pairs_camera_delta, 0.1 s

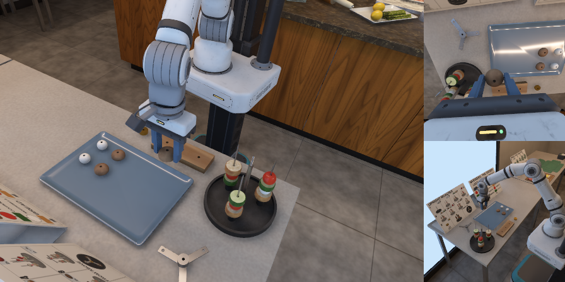R -101 25 664, -10 71 70, -87 -40 28, 42. Base. Camera 708, 10 -71 -70

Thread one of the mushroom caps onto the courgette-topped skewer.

position x=+47 y=-1 z=-14 rotation rx=+0.0 ry=+0.2 rz=-0.2 grip=-3 | base forward=+0 left=+0 turn_left=+0.0
